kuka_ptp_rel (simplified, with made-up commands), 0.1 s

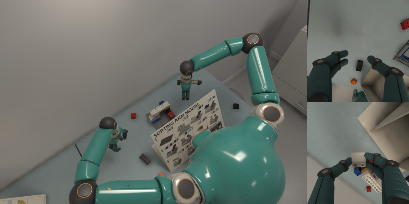R joints 121 62 -100 111 -73 72 107, 441 -141 966, 0 0 -100, -78 63 0, 25, tips 0 -20 145, 12 23 146, -12 23 146. L joints 123 87 -113 114 -75 70 -26, 432 315 953, 0 0 -100, 34 -94 0, 46, tips 0 32 146, 12 -31 147, -12 -31 147. Torso joints 452. Base. Camera 4 304 1932, 46 -24 -86, -59 -80 -9

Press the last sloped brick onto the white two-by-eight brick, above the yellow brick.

R: PTP_REL {A1 -0.23, A2 -2.33, A3 0.68, A4 -1.84, A5 -0.08, A6 0.50, A7 -3.44}
R: GRIP(10.4)
L: PTP_REL {A1 0.02, A2 0.06, A3 0.01, A4 0.09, A5 -0.03, A6 0.01, A7 0.05}
L: GRIP(45.2)
